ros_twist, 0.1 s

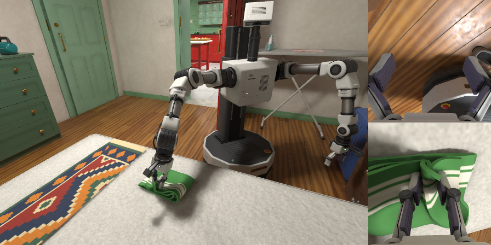R 500 -749 550, -11 -22 -97, -71 -67 23, 24. L 563 248 407, 0 0 -100, 0 -100 0, 96. Camera 1101 -828 1122, -85 29 -45, 33 94 -3

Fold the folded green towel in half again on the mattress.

right_twist: {linear: {x: 0.012, y: 0.010, z: 0.005}, angular: {x: 0.00, y: 0.03, z: 0.02}}
right_gripper: {position: 0.014}
left_twist: {linear: {x: 0.000, y: 0.000, z: 0.000}, angular: {x: 0.00, y: 0.00, z: 0.00}}
left_gripper: {position: 0.096}
